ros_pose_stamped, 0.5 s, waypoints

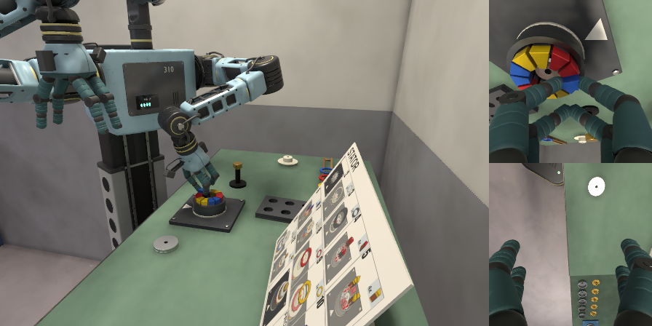R 341 -305 321, 0 0 -100, 88 47 0, 112, tips 19 -66 131, 19 66 131, -19 66 131, -19 -66 131. L 298 18 74, 0 41 -91, -100 1 0, 13, tips 19 14 130, 19 -15 130, -19 -6 127, -19 5 128. Base. Camera 948 -501 451, -65 68 -35, 72 69 0
right_pose: {position: {x: 0.3413, y: -0.3047, z: 0.3205}, orientation: {x: 0.515, y: 0.857, z: 0.000, w: 0.000}}
right_gripper: {position: 0.1117}
right_thumb: {thumb_x: 0.0186, thumb_y: -0.0659, thumb_z: 0.1311}
right_index: {index_x: 0.0186, index_y: 0.0658, index_z: 0.1312}
right_middle: {middle_x: -0.0186, middle_y: 0.0658, middle_z: 0.1312}
right_ring: {ring_x: -0.0186, ring_y: -0.0658, ring_z: 0.1312}
left_pose: {position: {x: 0.2979, y: 0.0179, z: 0.0741}, orientation: {x: -0.687, y: 0.696, z: 0.148, w: 0.148}}
left_gripper: {position: 0.0131}
left_thumb: {thumb_x: 0.0191, thumb_y: 0.0144, thumb_z: 0.1300}
left_index: {index_x: 0.0186, index_y: -0.0149, index_z: 0.1304}
left_middle: {middle_x: -0.0186, middle_y: -0.0057, middle_z: 0.1274}
left_ring: {ring_x: -0.0186, ring_y: 0.0053, ring_z: 0.1276}
base: {forward: 0.0000, left: 0.0000, turn_left: 0.000}

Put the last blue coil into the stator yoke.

right_pose: {position: {x: 0.3413, y: -0.3046, z: 0.3205}, orientation: {x: 0.515, y: 0.857, z: 0.000, w: 0.000}}
right_thumb: {thumb_x: 0.0186, thumb_y: -0.0658, thumb_z: 0.1312}
right_index: {index_x: 0.0186, index_y: 0.0657, index_z: 0.1312}
right_middle: {middle_x: -0.0186, middle_y: 0.0657, middle_z: 0.1312}
right_ring: {ring_x: -0.0186, ring_y: -0.0657, ring_z: 0.1312}
left_pose: {position: {x: 0.2977, y: 0.0179, z: 0.0682}, orientation: {x: -0.687, y: 0.697, z: 0.146, w: 0.147}}
left_gripper: {position: 0.0000}
left_thumb: {thumb_x: 0.0191, thumb_y: 0.0034, thumb_z: 0.1260}
left_index: {index_x: 0.0186, index_y: 0.0031, index_z: 0.1224}
left_middle: {middle_x: -0.0186, middle_y: 0.0043, middle_z: 0.1224}
left_ring: {ring_x: -0.0186, ring_y: -0.0047, ring_z: 0.1226}
base: {forward: 0.0001, left: 0.0000, turn_left: 0.000}
